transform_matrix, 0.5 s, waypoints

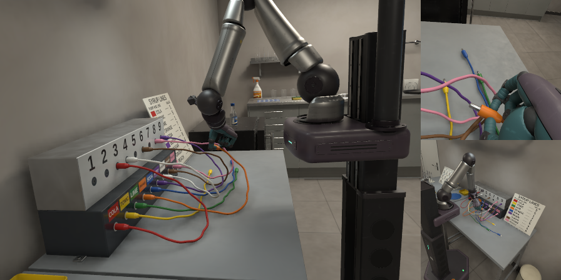R 372 -157 141, 29 -24 -93, -66 -75 -1, 2, tips 17 34 106, 18 58 108, 6 45 63, -10 42 56, -22 42 51. Base. Camera 313 925 416, 7 -97 -21, -100 -6 -7
matrix: 0.691 -0.662 0.290 0.372 -0.616 -0.749 -0.245 -0.157 0.380 -0.010 -0.925 0.141; gripper: 0.002; thumb: 0.017 0.034 0.106; index: 0.018 0.058 0.108; middle: 0.006 0.045 0.063; ring: -0.010 0.042 0.056; little: -0.022 0.042 0.051
base: 0.000 0.000 0.000

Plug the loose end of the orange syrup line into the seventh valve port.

matrix: 0.884 -0.198 0.424 0.522 -0.179 -0.980 -0.086 -0.139 0.433 0.000 -0.901 0.190; gripper: 0.000; thumb: 0.020 0.051 0.096; index: 0.021 0.042 0.098; ring: -0.010 0.043 0.056
